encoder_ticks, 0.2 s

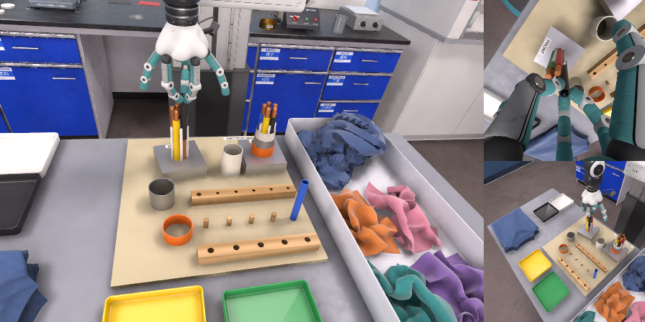R joints 21 22 138 2 20 -13, 383 -118 223, 0 1 -100, 99 -17 0, 10, tips 0 -12 146, 89 -29 145, 7 11 146, -8 11 146, -89 -29 145. Torso joints 884. Camera 995 -156 548, -74 23 -63, 21 97 11
2284,2302,3618,2075,2273,1898,10,0,-12,146,89,-29,145,7,11,146,-8,11,146,-89,-29,145,884

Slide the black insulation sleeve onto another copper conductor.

2284,2313,3617,2077,2263,1895,0,0,-2,140,89,-29,145,2,4,141,-3,4,142,-89,-29,145,884
